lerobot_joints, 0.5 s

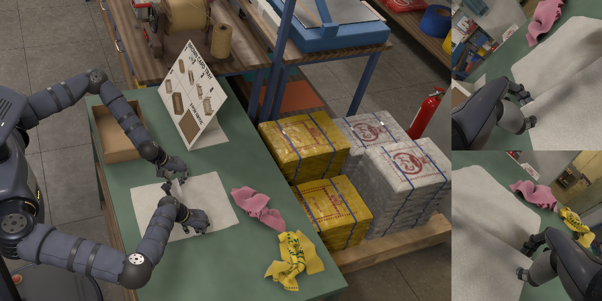R joints 86 38 -105 96 47 -58 76, 614 -154 855, 0 0 -100, 100 -1 0, 27, tips 15 22 124, 24 63 125, 6 65 125, -10 40 67, -21 39 60. L joints 99 21 -124 92 55 -50 90, 616 78 855, 0 -1 -100, -100 2 0, 23, tips 15 -25 124, 24 -63 125, 7 -63 125, -10 -40 66, -22 -39 60. Torso joints 664. Base. Camera 226 -1037 2270, 33 62 -72, 93 -36 11
{"right_j1.pos": 86.4, "right_j2.pos": 38.0, "right_j3.pos": -105.3, "right_j4.pos": 95.9, "right_j5.pos": 47.5, "right_j6.pos": -58.0, "right_j7.pos": 75.9, "right_grip.pos": 28, "right_thumb_x.pos": 15.0, "right_thumb_y.pos": 21.9, "right_thumb_z.pos": 124.1, "right_index_x.pos": 23.7, "right_index_y.pos": 63.0, "right_index_z.pos": 125.3, "right_middle_x.pos": 6.0, "right_middle_y.pos": 64.8, "right_middle_z.pos": 124.6, "right_ring_x.pos": -9.9, "right_ring_y.pos": 40.1, "right_ring_z.pos": 66.6, "right_little_x.pos": -21.4, "right_little_y.pos": 38.9, "right_little_z.pos": 60.1, "left_j1.pos": 99.4, "left_j2.pos": 21.5, "left_j3.pos": -124.2, "left_j4.pos": 91.5, "left_j5.pos": 55.0, "left_j6.pos": -50.1, "left_j7.pos": 90.2, "left_grip.pos": 24, "left_thumb_x.pos": 14.5, "left_thumb_y.pos": -24.5, "left_thumb_z.pos": 124.4, "left_index_x.pos": 23.7, "left_index_y.pos": -62.7, "left_index_z.pos": 125.2, "left_middle_x.pos": 6.8, "left_middle_y.pos": -62.6, "left_middle_z.pos": 125.1, "left_ring_x.pos": -9.9, "left_ring_y.pos": -40.2, "left_ring_z.pos": 66.5, "left_little_x.pos": -21.5, "left_little_y.pos": -38.9, "left_little_z.pos": 60.1, "t1.pos": 663.9, "forward.pos": 0.0, "left.pos": 0.0, "turn_left.pos": 0.0}

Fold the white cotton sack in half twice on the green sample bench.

{"right_j1.pos": 85.8, "right_j2.pos": 37.7, "right_j3.pos": -105.5, "right_j4.pos": 95.4, "right_j5.pos": 47.1, "right_j6.pos": -57.6, "right_j7.pos": 76.0, "right_grip.pos": 11, "right_thumb_x.pos": 14.8, "right_thumb_y.pos": 29.6, "right_thumb_z.pos": 124.2, "right_index_x.pos": 23.7, "right_index_y.pos": 53.5, "right_index_z.pos": 125.4, "right_middle_x.pos": 6.0, "right_middle_y.pos": 55.6, "right_middle_z.pos": 125.1, "right_ring_x.pos": -9.9, "right_ring_y.pos": 40.1, "right_ring_z.pos": 66.7, "right_little_x.pos": -21.1, "right_little_y.pos": 38.9, "right_little_z.pos": 60.4, "left_j1.pos": 99.0, "left_j2.pos": 21.3, "left_j3.pos": -124.4, "left_j4.pos": 90.9, "left_j5.pos": 55.0, "left_j6.pos": -49.9, "left_j7.pos": 90.0, "left_grip.pos": 6, "left_thumb_x.pos": 15.4, "left_thumb_y.pos": -34.0, "left_thumb_z.pos": 124.5, "left_index_x.pos": 23.6, "left_index_y.pos": -53.9, "left_index_z.pos": 125.2, "left_middle_x.pos": 5.8, "left_middle_y.pos": -53.3, "left_middle_z.pos": 125.2, "left_ring_x.pos": -9.9, "left_ring_y.pos": -40.2, "left_ring_z.pos": 66.7, "left_little_x.pos": -21.3, "left_little_y.pos": -38.9, "left_little_z.pos": 60.2, "t1.pos": 663.5, "forward.pos": 0.0, "left.pos": 0.0, "turn_left.pos": 0.0}
